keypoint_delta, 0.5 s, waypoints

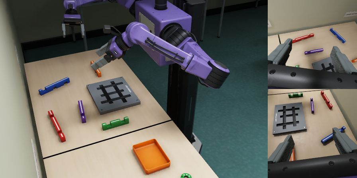R -360 676 1548, 15 58 -80, -94 -17 -30, 94. L -165 578 1067, -80 59 11, 9 -7 99, 94. Base. Camera 936, -1 57 82, 100 3 0

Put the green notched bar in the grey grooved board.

R500500498501500500501500500 L502500499 B503500474
